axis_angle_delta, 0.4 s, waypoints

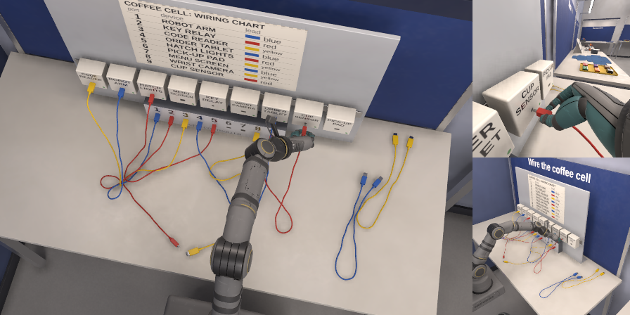R 680 -101 190, 69 0 -72, -1 -100 -1, 1, tips 13 30 105, 13 50 105, 6 37 55. Base. Camera -37 -53 1755, 36 8 -93, 20 -98 0

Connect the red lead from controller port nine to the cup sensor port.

position: 0.8 0.1 0.0; rotation: -0.04 -0.01 -1.00 1.3; gripper: 0.0; thumb: 0.0 0.5 -0.1; index: 0.0 -0.5 -0.1; middle: 0.0 0.0 0.0
base: 0.0 0.0 0.0
